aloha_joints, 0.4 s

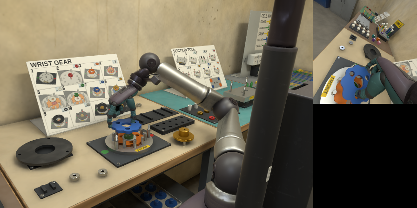R joints 52 80 122 97 -58 85 -20, 469 87 944, -3 3 -100, 25 97 2, 49, tips 15 3 125, 15 88 125, 7 45 62, -10 43 56, -22 42 51. Torso joints 499. Base. Camera -242 604 1338, 68 -65 -34, -68 -73 5
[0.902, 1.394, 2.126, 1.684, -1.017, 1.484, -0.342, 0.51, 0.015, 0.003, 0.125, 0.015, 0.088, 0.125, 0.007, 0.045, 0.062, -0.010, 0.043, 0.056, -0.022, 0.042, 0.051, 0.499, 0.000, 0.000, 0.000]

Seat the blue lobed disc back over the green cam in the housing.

[0.929, 1.438, 2.101, 1.708, -1.029, 1.479, -0.387, 0.35, 0.016, 0.032, 0.122, 0.017, 0.060, 0.122, 0.007, 0.044, 0.063, -0.010, 0.044, 0.056, -0.021, 0.041, 0.052, 0.499, 0.000, 0.000, 0.000]
